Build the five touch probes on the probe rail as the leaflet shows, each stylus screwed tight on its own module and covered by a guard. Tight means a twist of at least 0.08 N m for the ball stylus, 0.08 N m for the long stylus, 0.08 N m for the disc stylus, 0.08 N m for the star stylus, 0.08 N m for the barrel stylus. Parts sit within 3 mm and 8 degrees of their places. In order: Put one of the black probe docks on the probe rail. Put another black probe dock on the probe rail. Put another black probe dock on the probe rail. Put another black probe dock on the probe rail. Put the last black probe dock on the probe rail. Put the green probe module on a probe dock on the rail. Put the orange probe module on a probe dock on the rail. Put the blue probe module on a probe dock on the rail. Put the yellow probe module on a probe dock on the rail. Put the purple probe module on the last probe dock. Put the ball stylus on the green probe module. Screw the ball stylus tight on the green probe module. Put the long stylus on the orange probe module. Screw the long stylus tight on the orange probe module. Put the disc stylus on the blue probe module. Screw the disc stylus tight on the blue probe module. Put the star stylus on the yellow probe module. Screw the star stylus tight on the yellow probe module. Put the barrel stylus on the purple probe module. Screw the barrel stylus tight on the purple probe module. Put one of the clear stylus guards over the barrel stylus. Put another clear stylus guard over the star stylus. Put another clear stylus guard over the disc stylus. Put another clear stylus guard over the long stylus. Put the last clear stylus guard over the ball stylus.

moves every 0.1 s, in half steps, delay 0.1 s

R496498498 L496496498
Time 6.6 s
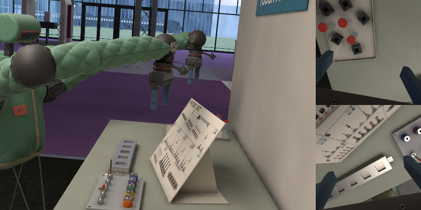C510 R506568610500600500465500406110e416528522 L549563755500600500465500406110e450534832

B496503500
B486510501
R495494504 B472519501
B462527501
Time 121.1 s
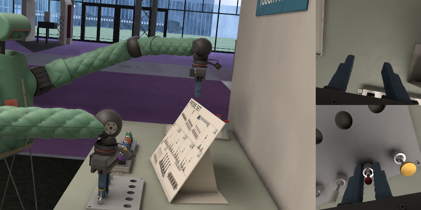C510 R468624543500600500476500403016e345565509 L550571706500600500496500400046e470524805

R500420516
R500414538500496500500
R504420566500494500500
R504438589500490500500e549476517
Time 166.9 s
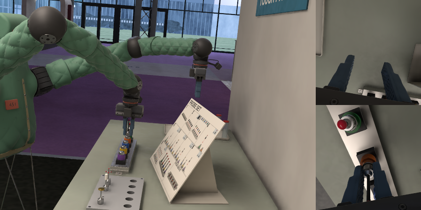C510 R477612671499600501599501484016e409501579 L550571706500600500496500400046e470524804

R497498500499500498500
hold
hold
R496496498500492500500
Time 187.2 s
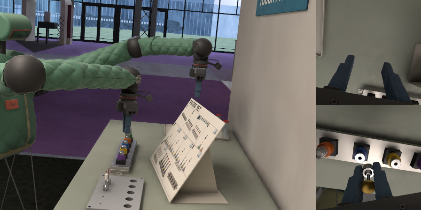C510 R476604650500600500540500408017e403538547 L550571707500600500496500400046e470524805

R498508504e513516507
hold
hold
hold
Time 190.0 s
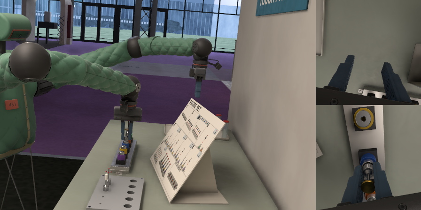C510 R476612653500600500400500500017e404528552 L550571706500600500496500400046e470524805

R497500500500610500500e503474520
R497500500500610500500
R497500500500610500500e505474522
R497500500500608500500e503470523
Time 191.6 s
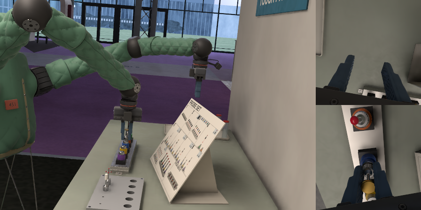C510 R476612653500600500600500499017e398492576 L550571706500600500496500400046e470524805

hold
R498500497502500499500
hold
R497500500
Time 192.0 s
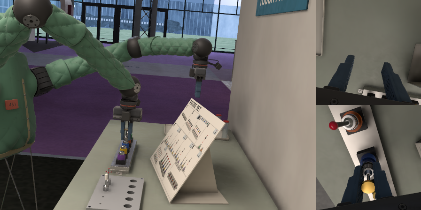C510 R476612653500600500599500487017e398490578 L550571706500600500496500400046e470524804

hold
hold
R497500500500498500510
hold
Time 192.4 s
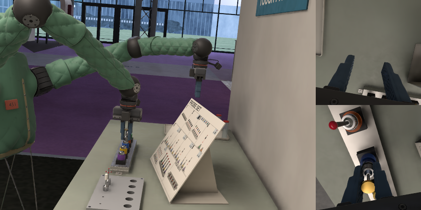C510 R476612653500600500599500486017e398490578 L550571706500600500496500400046e470524805

hold
hold
R497496500500492500500
R497496500500456500500
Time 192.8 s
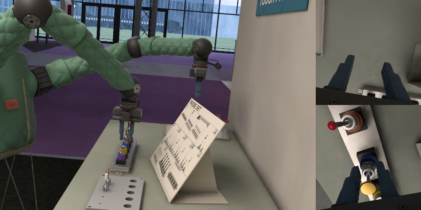C510 R476613653500600500599500487027e398490578 L550571706500600500496500400046e470524805

R497496500500414500500e521552463
R498498497502394499500
R499498498502390499500
R497500500500386500500e523566461
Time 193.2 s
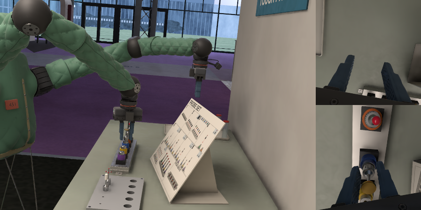C510 R476612653500600500593500536027e399497571 L550571706500600500496500400046e470524804

R497498500500388500500
R497496500500390500500
R497496500502386499500e519558469
R497498500502386499500
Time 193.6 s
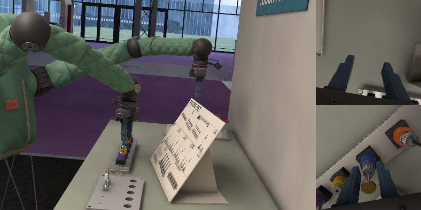C510 R476612653500600500539500592027e401508563 L550571707500600500496500400046e469525805

R498498497500388500500
R497500500500388500500e518552483
R497498500502390499500
R497496500502388499500
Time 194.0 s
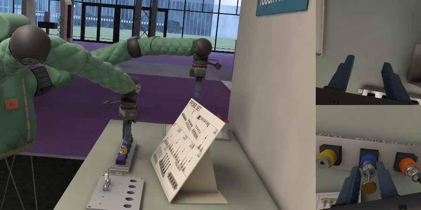C510 R476612653499600500460500592027e403517557 L550571706500600500496500400046e470524805

R499496498499390498500e514548486
R497498500499388498500
R497498500500390500500e515540493
R497498500500388500500
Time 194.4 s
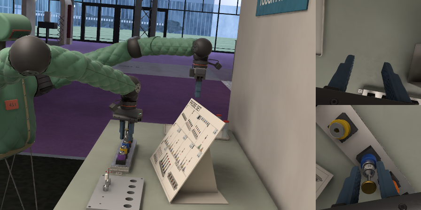C510 R476612653500600500406500535027e404525554 L550571706500600500496500400046e469525805

R497496500500388500500
R496500498500388500500e511546488
R499498498500388500500
R497496500500388500500e512536496
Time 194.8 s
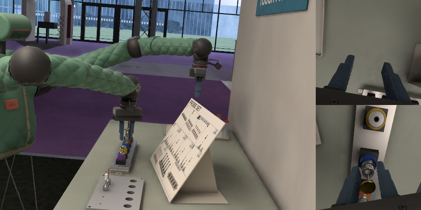C510 R476612653500600500410500457027e405532551 L550571706500600500496500400046e470524805

R497498500500396500500
R497498500500432500500
hold
hold
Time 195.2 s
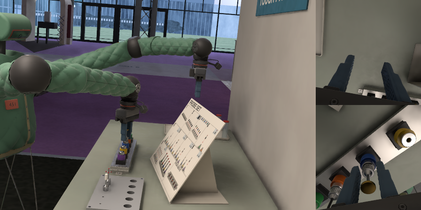C510 R476612653500600500457500410027e406538549 L550571706500600500496500400046e469524805

R497496500500500500473
hold
hold
hold
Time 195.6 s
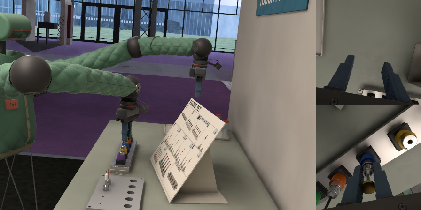C510 R476612653500600500459500409017e406538549 L550571706500600500496500400046e470524805

R498498497502508499500
R498498497500548500500e505492509
R497498500500590500500
R497498500500612500500e504478515
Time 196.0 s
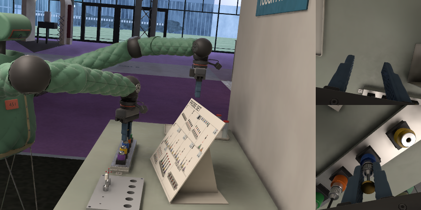C510 R476612653500600501448500415017e405537549 L550571706500600500496500400046e469524805

R497498500500614500500
R499498498500616500500e504476515
R499498498500614500500
R496498498500616500500e502474516
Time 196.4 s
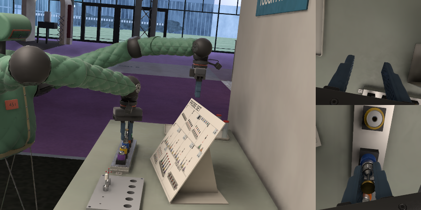C510 R476612653500600500402500480017e405530552 L550571706500600500496500400046e470524805

R496498498500618500500
R497498500500618500500e503472520
R497498500500618500500
R497498500500618500500e504468525
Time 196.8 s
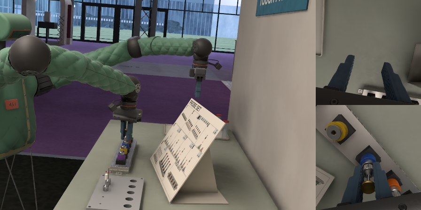C510 R476612653500600500419500559017e403523554 L550571706500600500496500400046e470524805

R497498500500618500500
R497498500500616500500e503468526
R496498498500616500500
R497498500501618502500e502464532
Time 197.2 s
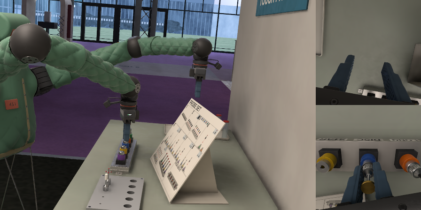C510 R476612653500600500490500599017e402514559 L550571706500600500496500400046e470524805

R497498500501616502500
R497498500500616500500
R497498500500616500500e502460542
R497498500500616500500
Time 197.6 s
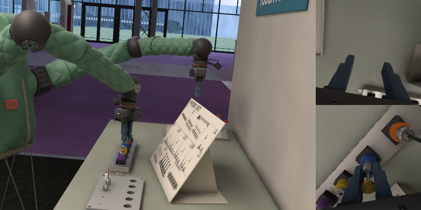C510 R476612653500600500567500574017e400504565 L550571706500600500496500400046e470524805

R497498500500616500500
R497498500500618500500e502456554
R497498500500610500500
R499498498500570500500
